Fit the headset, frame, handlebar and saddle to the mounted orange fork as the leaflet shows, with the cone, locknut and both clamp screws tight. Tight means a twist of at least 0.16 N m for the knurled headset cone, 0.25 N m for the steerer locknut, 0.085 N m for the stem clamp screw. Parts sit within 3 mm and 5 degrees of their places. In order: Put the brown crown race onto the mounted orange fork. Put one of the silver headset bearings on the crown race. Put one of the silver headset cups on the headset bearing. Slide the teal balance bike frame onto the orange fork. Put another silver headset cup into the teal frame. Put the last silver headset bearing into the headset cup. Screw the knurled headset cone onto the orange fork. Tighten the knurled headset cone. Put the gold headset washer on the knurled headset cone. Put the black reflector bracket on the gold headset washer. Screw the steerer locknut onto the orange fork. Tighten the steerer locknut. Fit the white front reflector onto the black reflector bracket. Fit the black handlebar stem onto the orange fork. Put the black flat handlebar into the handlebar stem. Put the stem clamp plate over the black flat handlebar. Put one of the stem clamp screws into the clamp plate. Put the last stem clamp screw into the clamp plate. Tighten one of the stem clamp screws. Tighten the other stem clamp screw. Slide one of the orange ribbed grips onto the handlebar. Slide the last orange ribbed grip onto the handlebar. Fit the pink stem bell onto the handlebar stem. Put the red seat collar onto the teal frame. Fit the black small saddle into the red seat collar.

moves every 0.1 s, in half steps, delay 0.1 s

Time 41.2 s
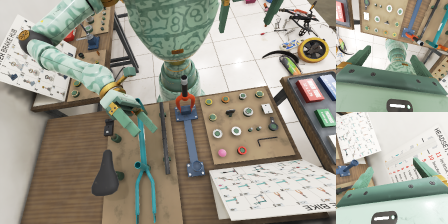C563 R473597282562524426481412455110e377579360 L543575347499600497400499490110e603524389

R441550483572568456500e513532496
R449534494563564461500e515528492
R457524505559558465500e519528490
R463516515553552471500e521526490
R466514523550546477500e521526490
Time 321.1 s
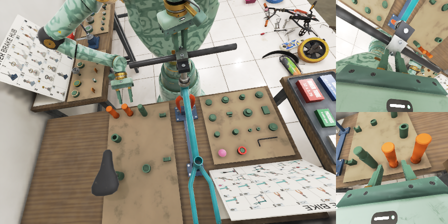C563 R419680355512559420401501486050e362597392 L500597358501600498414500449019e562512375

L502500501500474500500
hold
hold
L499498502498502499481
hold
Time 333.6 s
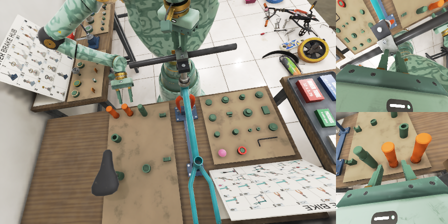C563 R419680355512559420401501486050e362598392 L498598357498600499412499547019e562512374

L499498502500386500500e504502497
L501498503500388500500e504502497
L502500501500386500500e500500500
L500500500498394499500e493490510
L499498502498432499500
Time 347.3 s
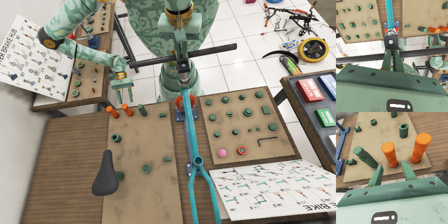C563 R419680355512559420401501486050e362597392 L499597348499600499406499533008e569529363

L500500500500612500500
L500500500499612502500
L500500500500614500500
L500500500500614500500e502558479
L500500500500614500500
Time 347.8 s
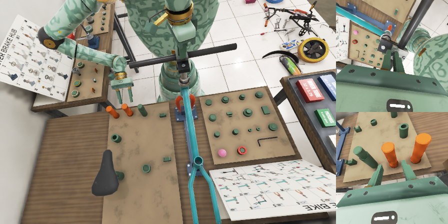C563 R419680355512559420401501486050e362597392 L497597349498600501479499598008e571542357

L500500500501612503500
L500500500501614503500
L500500500499612502500e493558487
L500500500500612500500
L500500500500614500500
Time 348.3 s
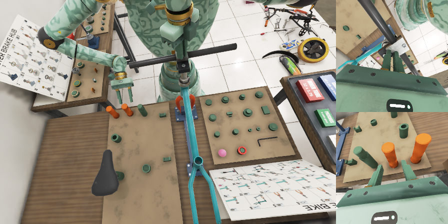C563 R419680355512559420401501486050e362598392 L498597352500600503574498568008e570557353

L500500500499614502500e491532495
L500500500499614502500e498512499
L500500500499614502500e502500501
L500500500499614502500e502500501
L500500500500614500500e504502500
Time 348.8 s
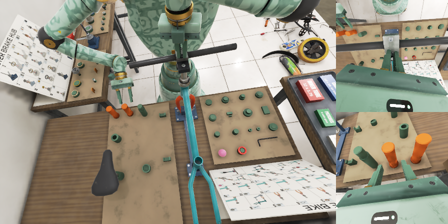C563 R420680355512559420401501486050e362597392 L500597353502600502596499471008e569563352

L500502500500614500500e498504499
L500502500502614501500e498506499
L500502500502614501500e500504500
L500502500500614500500e500504500
L500502500499614502500e496516498
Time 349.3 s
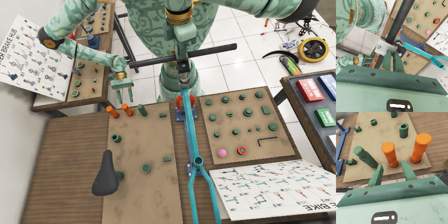C563 R419680355512559420401501486050e362597392 L502597351503600500524500403008e569563352

L500502500502608501514
L500502500500568500511
L499502502499526502500
hold
L499498502500492500500
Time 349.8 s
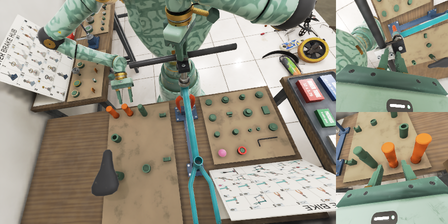C563 R419680355512559420401501486050e362598392 L502598349501600498454499411019e568568351

L500498500501452498500
L500498500500412500500
L502498501500390500500
L502498501500386500500e512454508
L500498500500388500500
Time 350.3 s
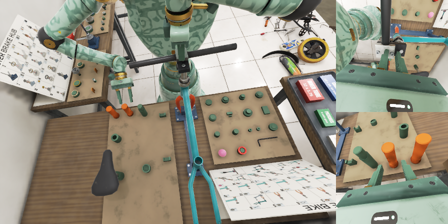C563 R419680355512559420401501486050e362598392 L502598351502600500506499400019e570560352

L500500500500388500500
L500500500500388500500
L502498501498386499500
L502498501498386499500
L500498500500386500500
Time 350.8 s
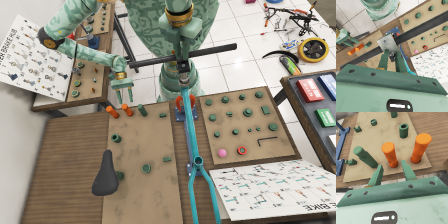C563 R419680355512559420401501486050e362598392 L500598352502600502588499453019e571547355

L500498500500386500500
L499498502500388500500
L499498502500388500500
L501498503500388500500
L502498501500386500500
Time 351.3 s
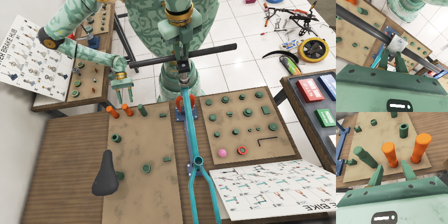C563 R419680355512559420401501486050e362598392 L498598352500600503585499552019e570533361

L502498501500386500500
L500498500500386500500
L499498502500386500500e473446535
L499500502501388498500
L500500500501388498500e480470521
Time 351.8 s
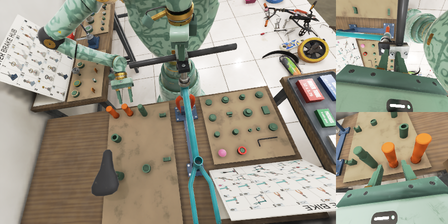C563 R419680355512559420401501486050e362598392 L497597349498600501498499600019e565519368

L500498500500386500500e494490508
L502498501500386500500e501498503
L502500501500386500500e504504497
L500500500498386499500e504504497
L500500500500386500500e500500500
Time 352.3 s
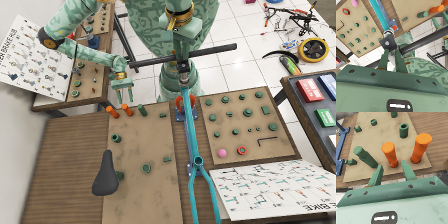C563 R420680355512559420401501486050e362598392 L499597348498600499413499550019e563515371

L499500502500394500500e499498502
L501498503500434500500
L502500501500476500500
hold
L500498500500500500500
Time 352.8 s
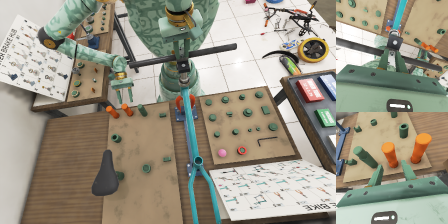C563 R419680355512559420401501486050e362598392 L501598348500600498402499481019e563515372

hold
L499498502500494500500e502504496
L500500500500468500500e505506496
L500500500500438500500e505506496
L500500500500420500500
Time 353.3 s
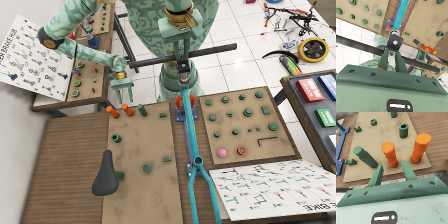C563 R419680355512559420401501486050e362598392 L501597348500600498404499471019e563515371

L501500503500422500500e495492506
L501498503498450499500
L500500500500482500500
L500500500
L500500500500500500481
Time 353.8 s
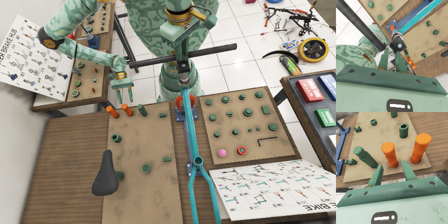C563 R419680355512559420401501486050e362597392 L502597349501600498430499428019e562514372

hold
hold
hold
L500498500500508500500
L499498502500548500500
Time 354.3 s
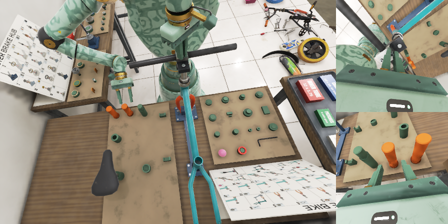C563 R419680355512559420401501486050e362598392 L502598349501600498430500429009e562514372

L499498502500590500500
L499498502502610501500
L499498502502612501500
L500498500501612503500
L500498500501614503500
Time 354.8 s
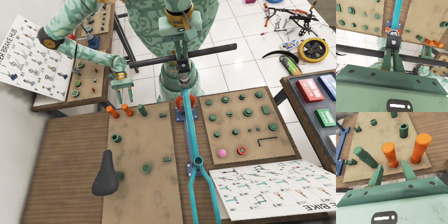C563 R419680355512559420401501486050e362598392 L500598348500600498400500504009e567524366

L500498500499614502500
L499498502500612500500
L500498500500614500500e507558474
L500498500500616500500
L500498500499612502500
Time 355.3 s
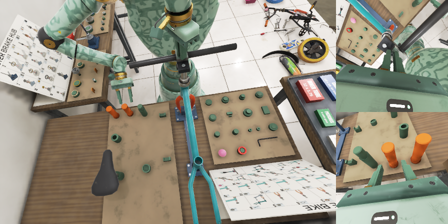C563 R419680355512559420401501486050e362598392 L498598349498600500453499588009e571538358

L500498500499612502500
L500498500500614500500e498556483
L500498500500614500500
L500498500499612502500
L500498500499612502500e490554488
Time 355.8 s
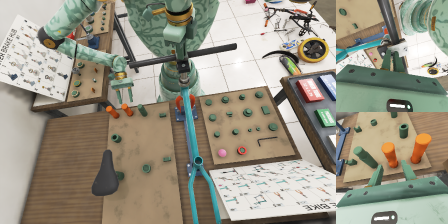C563 R419680355512559420401501486050e362597392 L497598351499600502551499586009e571552354

L500498500500614500500
L500498500500612500500
L500498500499612502500e495522497
L500496500499612502500e500506500
L500496500499614502500e500500500
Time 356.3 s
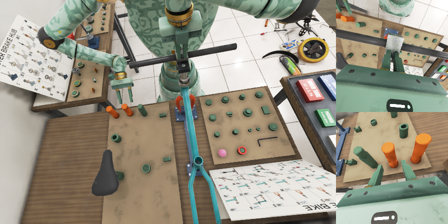C563 R419680355512559420401501486050e362597392 L499598353501600503600499501009e569564351

L500498500500616500500e500496500
L500498500500614500500e502494501
L500498500500612500500e500498500
L500498500500612500500e500500500
L500498500502606501515e500498500
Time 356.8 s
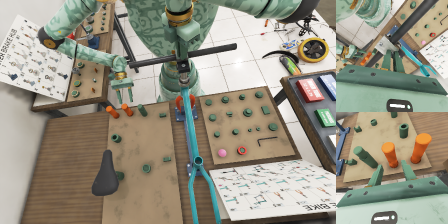C563 R419680355512559420401501486050e362597392 L501598352503600501551499414009e569564352

L500498500499570502510
hold
L499498502500504500500
hold
hold
